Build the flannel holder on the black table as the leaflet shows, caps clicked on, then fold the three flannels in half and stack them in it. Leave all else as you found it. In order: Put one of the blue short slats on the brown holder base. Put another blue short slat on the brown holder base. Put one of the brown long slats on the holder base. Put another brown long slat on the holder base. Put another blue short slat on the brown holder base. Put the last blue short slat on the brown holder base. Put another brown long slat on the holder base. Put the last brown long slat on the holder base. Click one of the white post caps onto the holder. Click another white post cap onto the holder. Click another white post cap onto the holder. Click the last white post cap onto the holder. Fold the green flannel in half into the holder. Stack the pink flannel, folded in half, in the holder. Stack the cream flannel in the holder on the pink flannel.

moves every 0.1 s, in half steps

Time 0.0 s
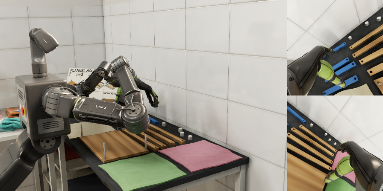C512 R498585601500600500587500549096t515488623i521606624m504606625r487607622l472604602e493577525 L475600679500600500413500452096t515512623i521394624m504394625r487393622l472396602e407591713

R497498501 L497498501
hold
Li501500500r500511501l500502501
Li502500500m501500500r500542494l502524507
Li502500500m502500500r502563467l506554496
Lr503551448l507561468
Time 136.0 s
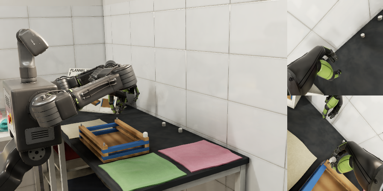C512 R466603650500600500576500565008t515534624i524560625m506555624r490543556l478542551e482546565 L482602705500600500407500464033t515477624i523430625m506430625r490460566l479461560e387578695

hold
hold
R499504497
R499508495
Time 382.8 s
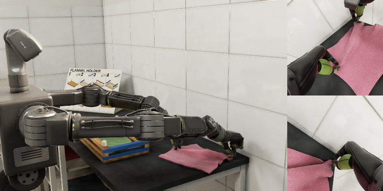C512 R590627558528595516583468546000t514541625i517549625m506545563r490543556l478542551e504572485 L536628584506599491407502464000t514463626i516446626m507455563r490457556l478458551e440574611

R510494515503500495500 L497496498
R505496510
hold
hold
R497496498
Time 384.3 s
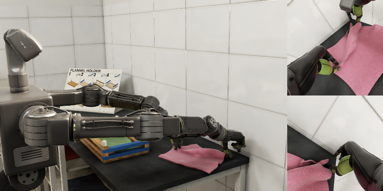C512 R592627559529594517582466546015t515526624i515569625m507543574r490540566l479539559e503574489 L536628584506599491407502464000t514463626i516446626m507455563r490457556l478458551e440574611

R496494500
R496484500
R495470497
R494460494
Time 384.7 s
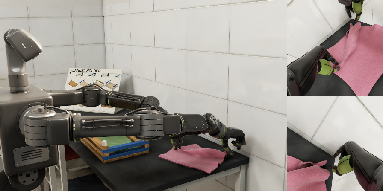C512 R592623559530594517582466546014t515526624i515568625m507543574r490540566l479539559e503572488 L536628584506599491407502464000t514463626i516446626m507455563r490457556l478458551e440574611

R493458496
R492472498
hold
hold
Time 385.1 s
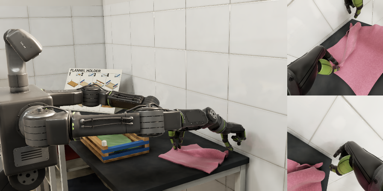C512 R592619558530594517582466546014t515526624i515568625m507543574r490540566l479539559e504569486 L536628584506599491407502464000t514463626i516446626m507455563r490457556l478458551e440574611

hold
hold
R481492496494494506500t500493500i500507500
R468488490490488513500t500492500
R457486486490486517500i500506500
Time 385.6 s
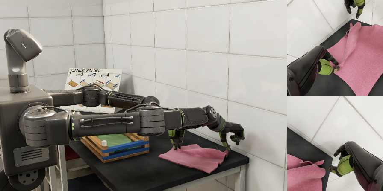C512 R589618557525596514582471550022t515521624i515573625m506543574r490540566l479539559e504567483 L536628584506599491407502464000t514463626i516446626m507455563r490457556l478458551e440574611

R448488482490486517500
R446494481488486516500
R448498482488486516500
R453504485490486517500
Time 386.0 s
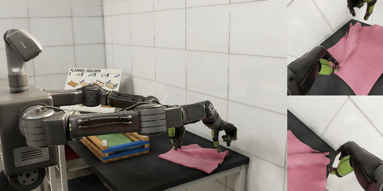C512 R578618553512599508578486560026t515518624i515575625m506543574r490540566l479539559e505564476 L536628584506599491407502464000t514463626i516446626m507455563r490457556l478458551e440574611

R462504489490488517500
R475502494494492510500
R489498498498496503500
hold
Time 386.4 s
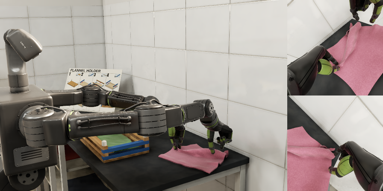C512 R573619551504600504575495566026t515518624i515575625m506543574r490540566l479539559e505564474 L536628584506599491407502464000t514463626i516446626m507455563r490457556l478458551e440574611

R497498501
hold
hold
R500498500
hold
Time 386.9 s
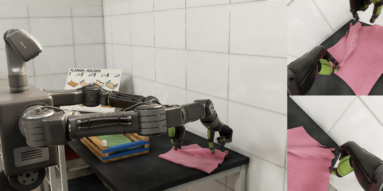C512 R573619551503600504575495566026t515518624i515575625m506543574r490540566l479539559e505564474 L536628584506599491407502464000t514463626i516446626m507455563r490457556l478458551e440574611

hold
hold
R496520507497500501500t500503500i500497500
R496540511495500504500t501508499i501492499m500500498r500500498l500501499
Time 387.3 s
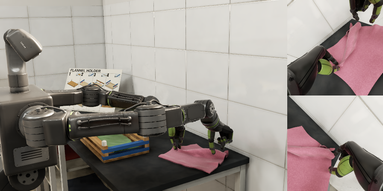C512 R573620551503600503575495566025t515519624i515575625m506543574r490540566l479539559e505565475 L536628584506599491407502464000t514463626i516446626m507455563r490457556l478458551e440574611

R496544511t500504500i500497500m499500500r500500499l500501500
R496534507t500499500i500501500m500500501r500500501l500500501
R496524502t499497501r500500501
R496516500i500503501
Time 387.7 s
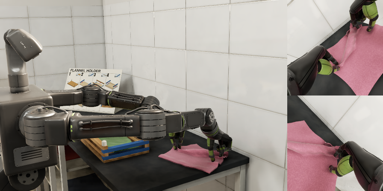C512 R573629553502600502575498566021t515521624i515572625m506543574r490540566l478539560e505569479 L536628584506599491407502464000t514463626i516446626m507455563r490457556l478458551e440574611

R495510501
Rt500499500i500502500
Rt500498500
hold
Rt500504500i499497500
